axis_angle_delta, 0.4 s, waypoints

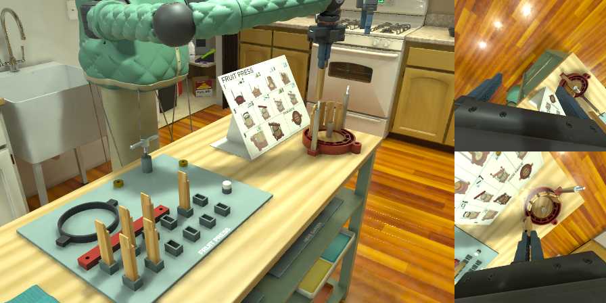R 841 81 304, 0 -1 -100, 51 86 -1, 5. L 810 493 363, 0 0 -100, 51 -86 0, 110. Base. Camera 1397 -1096 615, -57 69 -45, 77 63 0

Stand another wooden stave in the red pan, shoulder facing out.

right position: 0.0 -0.1 -11.7; rotation: 0.44 -0.07 -0.89 0.2; gripper: 0.0
left position: 0.0 -0.1 0.0; rotation: 1.00 -0.02 0.06 0.1
base: 0.0 0.0 0.0
